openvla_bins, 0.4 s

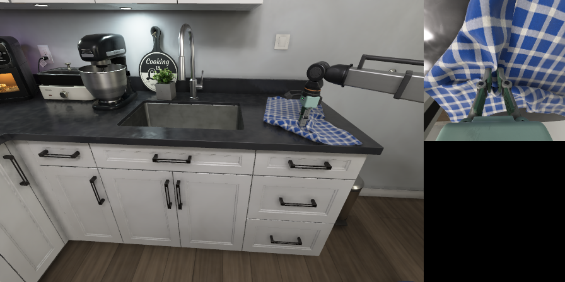R 415 -88 911, -4 83 55, 6 -55 84, 11. Base. Camera 1314, 1 -87 -50

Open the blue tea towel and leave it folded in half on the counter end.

127 109 118 128 128 128 15 128 128 128
